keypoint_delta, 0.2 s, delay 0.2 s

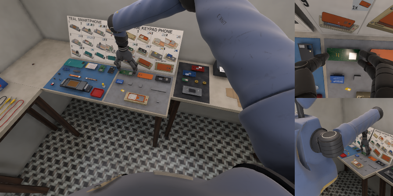R -153 700 751, 0 100 0, 96 0 -27, 88, tips 0 -56 177, 15 55 178, -15 55 178. Base. Head -4 54. Camera 1536, 0 81 58, 100 0 0

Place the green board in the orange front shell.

R501503500495500501504500498t500500500i500500500m500500500 B500500500
